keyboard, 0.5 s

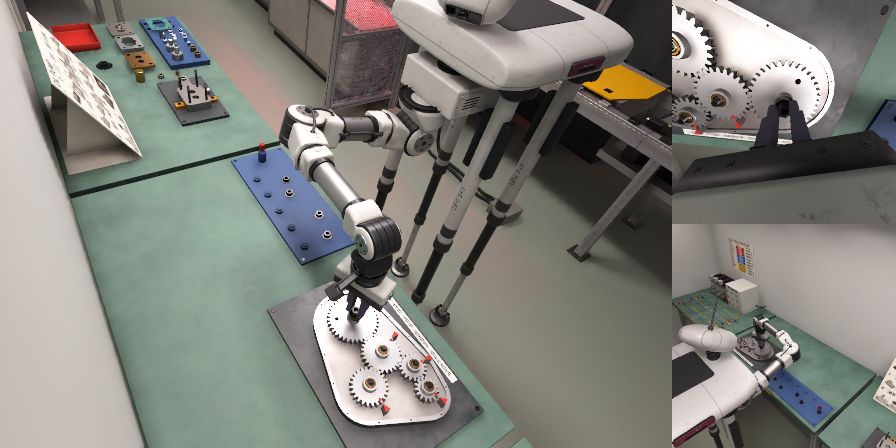R 141 759 485, 0 100 0, -81 0 59, 16. Base. Camera 832, 9 72 69, 99 -13 0

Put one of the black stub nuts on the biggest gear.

> f4 e6 x16
